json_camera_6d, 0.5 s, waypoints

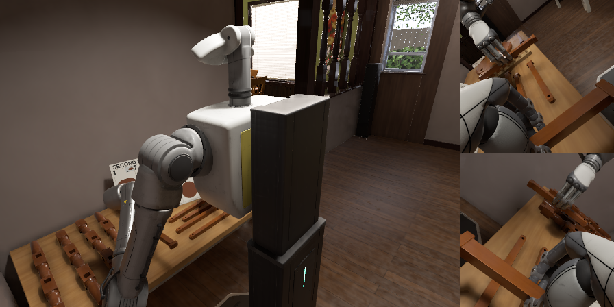R -80 202 1309, 5 92 39, -70 31 -64, 14, tips 16 33 134, 25 64 135, 7 63 135, -11 63 131. L -298 310 1073, 4 92 39, -69 31 -65, 14, tips 16 -33 134, 24 -63 135, 6 -63 135, -11 -62 131. Base. Camera 1411, -4 -92 -39
{"right": {"position": [-0.080, 0.202, 1.309], "rotation": [0.709, 0.244, -0.662, -0.703, 0.310, -0.639], "gripper": 0.014, "thumb": [0.016, 0.033, 0.134], "index": [0.025, 0.064, 0.135], "middle": [0.007, 0.063, 0.135], "ring": [-0.011, 0.063, 0.131]}, "left": {"position": [-0.298, 0.310, 1.073], "rotation": [0.721, 0.241, -0.650, -0.691, 0.307, -0.654], "gripper": 0.014, "thumb": [0.016, -0.033, 0.134], "index": [0.024, -0.063, 0.135], "middle": [0.006, -0.063, 0.135], "ring": [-0.011, -0.062, 0.131]}, "base": [0.000, 0.000, 0.000]}

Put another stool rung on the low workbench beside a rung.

{"right": {"position": [-0.080, 0.202, 1.309], "rotation": [0.709, 0.244, -0.662, -0.704, 0.308, -0.640], "gripper": 0.000, "thumb": [0.014, 0.062, 0.123], "index": [0.023, 0.047, 0.129], "middle": [0.006, 0.054, 0.131], "ring": [-0.011, 0.059, 0.130]}, "left": {"position": [-0.298, 0.310, 1.073], "rotation": [0.721, 0.241, -0.650, -0.692, 0.305, -0.655], "gripper": 0.000, "thumb": [0.018, -0.062, 0.123], "index": [0.023, -0.047, 0.129], "middle": [0.006, -0.053, 0.131], "ring": [-0.011, -0.057, 0.130]}, "base": [-0.009, 0.059, 0.000]}
